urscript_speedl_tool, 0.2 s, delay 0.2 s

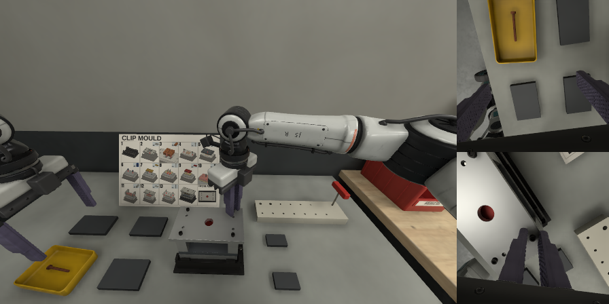R 13 369 296, 0 100 0, 69 0 72, 17. L -400 350 231, 0 100 0, 3 0 100, 128. Base. Camera 527, 0 51 86, 100 0 0

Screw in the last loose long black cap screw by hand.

speedl(in_tool([0.000, 0.000, 0.000, 0.00, 0.00, 0.00]), a=5) # right
rq_move(255) # right
speedl(in_tool([0.000, 0.000, 0.000, 0.00, 0.00, 0.00]), a=5) # left
rq_move(0) # left
set_base([0.000, 0.000, 0.00])
